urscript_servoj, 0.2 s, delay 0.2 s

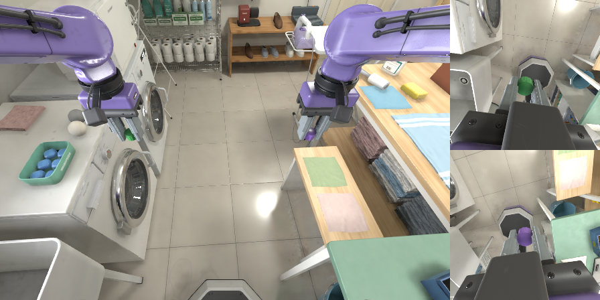R joints 165 21 22 109 -5 -79 51, 452 -199 352, 0 0 -100, 0 -100 0, 27. L joints 169 17 14 110 1 -76 42, 448 221 351, 0 0 -100, 0 -100 0, 27. Torso joints 794. Base. Head 0 52. Camera 126 1 702, 62 0 -79, 0 -100 0
servoj([2.8829, 0.3723, 0.3820, 1.8960, -0.0816, -1.3865, 0.8945]) # right
rq_move(183) # right
servoj([2.9567, 0.2885, 0.2475, 1.9236, 0.0145, -1.3262, 0.7380]) # left
rq_move(182) # left
set_torso([0.794])
set_base([0.000, 0.000, 0.0000])
set_head([0.0000, 0.9073])

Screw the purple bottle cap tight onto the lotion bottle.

servoj([2.8892, 0.3755, 0.3803, 1.9024, -0.0838, -1.3842, 0.8946]) # right
rq_move(255) # right
servoj([2.9622, 0.2874, 0.2487, 1.9281, 0.0151, -1.3256, 0.7402]) # left
rq_move(255) # left
set_base([0.006, 0.000, -0.0758])
set_head([0.0016, 0.9080])
